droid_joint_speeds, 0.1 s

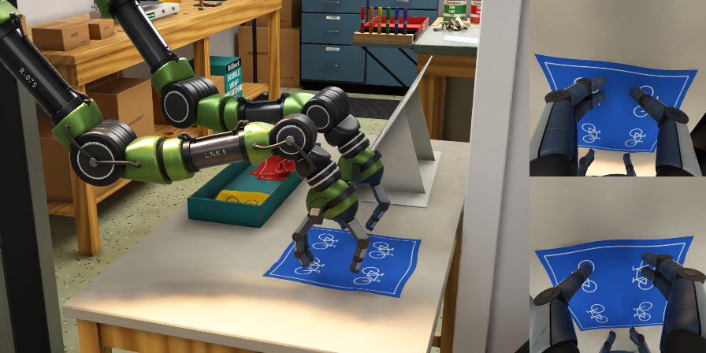R joints -10 31 72 -8 -65 -168, 710 -119 38, -2 0 -100, -100 1 2, 69, tips 0 -45 146, 12 41 146, -12 40 146. L joints -15 35 67 -10 -63 -164, 718 69 39, -2 0 -100, 100 -1 -2, 32, tips 0 25 145, 12 -24 146, -12 -24 147. Torso joints 580. Base. Camera 1002 -1277 621, -32 89 -34, 94 33 -1

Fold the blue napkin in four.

[0.01, 0.03, -0.12, 0.00, 0.09, 0.00, 0.62, 0.000, 0.038, 0.000, 0.000, -0.035, 0.000, 0.000, -0.034, 0.000, -0.01, -0.01, -0.07, -0.01, 0.08, 0.02, 0.75, 0.000, 0.000, 0.000, 0.000, 0.000, 0.000, 0.000, 0.000, 0.000, 0.000, 0.000, 0.000, 0.00]
